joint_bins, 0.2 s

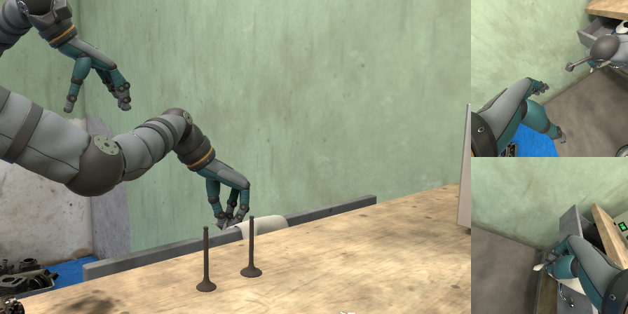R joints 55 14 -52 68 19 -76 54, 602 -103 830, -1 0 -100, 97 -25 -1, 0, tips 14 40 125, 21 51 126, 4 50 125, -12 47 122, -28 49 109. L joints 97 41 -73 122 69 -98 75, 430 93 1052, 0 0 -100, -100 0 0, 96, tips 15 12 123, 21 -106 124, 4 -106 125, -13 -107 122, -28 -104 102. Torso joints 704. Camera 74 -825 1123, 60 78 -18, 80 -60 0

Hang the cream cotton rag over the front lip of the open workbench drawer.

128 128 128 128 128 128 128 0 126 100 139 130 150 135 127 144 131 128 139 129 127 139 129 128 128 128 128 128 128 128 255 128 128 128 128 128 128 128 128 128 128 128 128 128 128 128 128
